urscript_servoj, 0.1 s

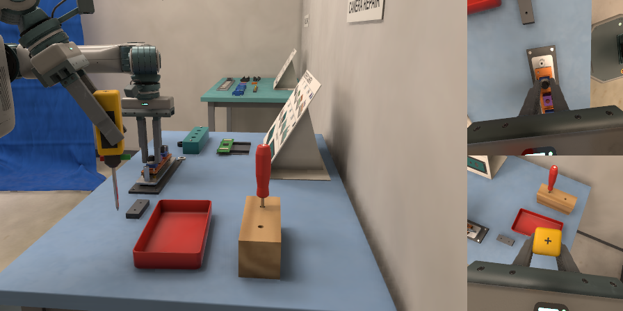R joints 109 84 -85 117 -93 83 -151, 552 -502 232, 52 4 -85, 8 -100 0, 42. L joints 91 -2 -87 83 91 -93 -16, 566 -139 71, 0 0 -100, -98 19 0, 23. Torso joints 571. Camera 695 -1205 402, 8 95 -30, 100 -9 0
servoj([1.9056, 1.4744, -1.4871, 2.0446, -1.6171, 1.4444, -2.6378]) # right
rq_move(172) # right
servoj([1.5903, -0.0279, -1.5252, 1.4476, 1.5804, -1.6168, -0.2861]) # left
rq_move(209) # left
set_torso([0.571])

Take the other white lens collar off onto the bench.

servoj([1.9070, 1.4747, -1.4858, 2.0454, -1.6161, 1.4464, -2.6375]) # right
rq_move(191) # right
servoj([1.6237, -0.0341, -1.4974, 1.4358, 1.6090, -1.6475, -0.2890]) # left
rq_move(255) # left
